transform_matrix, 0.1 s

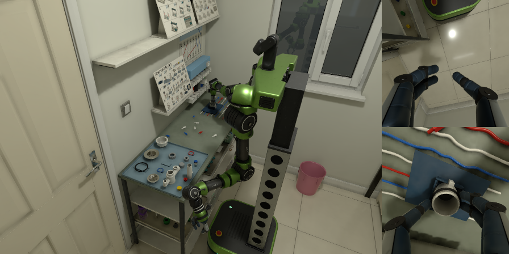R 591 -735 852, -1 -1 -100, -43 90 -1, 53, tips 0 -35 145, 12 35 147, -12 35 146. L 160 477 765, 0 0 -100, -94 35 0, 26, tips 0 22 146, 12 -21 146, -12 -21 146. Base. Camera -163 1235 1980, 37 -74 -56, -89 -45 0
right matrix: -0.905 -0.426 -0.009 0.591 -0.425 0.905 -0.010 -0.735 0.012 -0.006 -1.000 0.852; gripper: 0.053; thumb: 0.000 -0.035 0.145; index: 0.012 0.035 0.147; middle: -0.012 0.035 0.146
left matrix: -0.349 -0.937 -0.003 0.160 -0.937 0.348 0.003 0.477 -0.002 0.004 -1.000 0.765; gripper: 0.026; thumb: 0.000 0.022 0.146; index: 0.012 -0.021 0.146; middle: -0.012 -0.021 0.146
base: 0.000 0.000 0.000

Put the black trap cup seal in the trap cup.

right matrix: -0.905 -0.425 -0.009 0.591 -0.425 0.905 -0.010 -0.735 0.012 -0.005 -1.000 0.851; gripper: 0.055; thumb: 0.000 -0.037 0.145; index: 0.012 0.037 0.147; middle: -0.012 0.037 0.146
left matrix: -0.349 -0.937 -0.003 0.160 -0.937 0.349 0.003 0.477 -0.001 0.004 -1.000 0.765
